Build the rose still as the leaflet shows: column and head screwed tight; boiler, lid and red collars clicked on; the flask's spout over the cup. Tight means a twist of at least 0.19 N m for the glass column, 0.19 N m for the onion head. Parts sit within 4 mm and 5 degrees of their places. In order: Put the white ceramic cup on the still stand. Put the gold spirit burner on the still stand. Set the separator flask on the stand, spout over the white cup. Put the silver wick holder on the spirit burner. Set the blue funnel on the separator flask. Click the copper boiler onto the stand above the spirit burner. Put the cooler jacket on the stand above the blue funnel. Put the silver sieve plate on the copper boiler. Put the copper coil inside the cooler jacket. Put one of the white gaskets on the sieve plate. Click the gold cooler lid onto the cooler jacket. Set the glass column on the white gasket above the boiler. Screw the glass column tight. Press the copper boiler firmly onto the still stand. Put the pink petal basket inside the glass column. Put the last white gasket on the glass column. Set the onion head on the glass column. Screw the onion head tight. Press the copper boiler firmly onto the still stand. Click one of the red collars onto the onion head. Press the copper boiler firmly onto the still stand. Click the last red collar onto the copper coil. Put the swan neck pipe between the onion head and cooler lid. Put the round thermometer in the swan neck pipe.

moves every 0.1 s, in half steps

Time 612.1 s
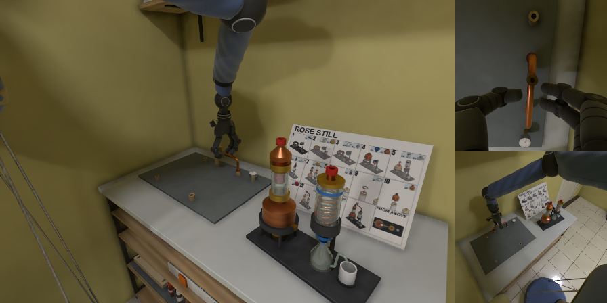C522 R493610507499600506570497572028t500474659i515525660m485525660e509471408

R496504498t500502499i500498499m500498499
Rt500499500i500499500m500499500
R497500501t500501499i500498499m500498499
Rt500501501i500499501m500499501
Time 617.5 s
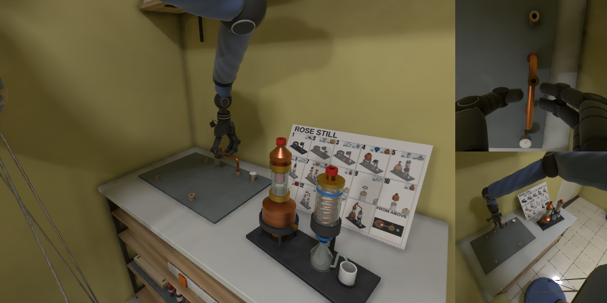C522 R493611507499600506570497572026t500475659i515523660m485523660e509472407

R496506498
R496502498
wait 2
R498498499
hold
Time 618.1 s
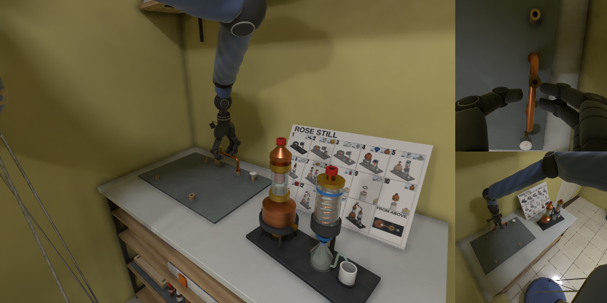C522 R493612507499600506570497572026t500475659i515524660m485523660e509473407

hold
R499496502t500502500i500499500m500498500
R501496503t500504499m500499500
R499496502t500507498i500496499m500496499
R497496501t500501500i500499500m500499500
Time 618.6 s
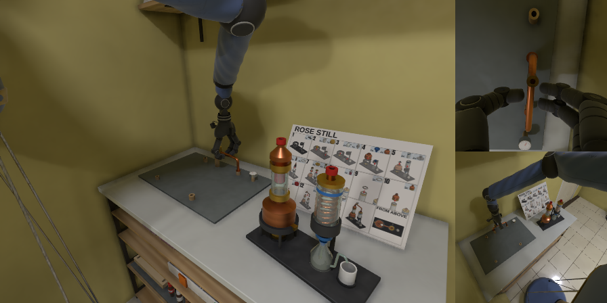C522 R493612507499600506570497572022t500478658i515522660m485522660e509473408

Rt500503499i500497499m500496499
Rt500499501i500498501m500499501
Rt500502499i500497499m500498499
Rt500501501i500498501m500498501
Rt500504500i500496500m500495500
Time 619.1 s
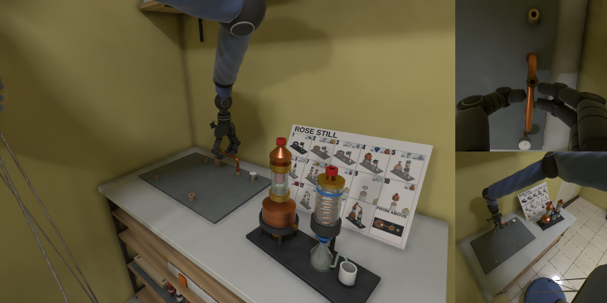C522 R493611507499600506570497572016t500480658i515519659m485519659e509473408

Rt500503501i500496501
Rt500504500i500495500m500495500
Rt500500501i500495500m500495500
Rt500498500i500495500m500501500
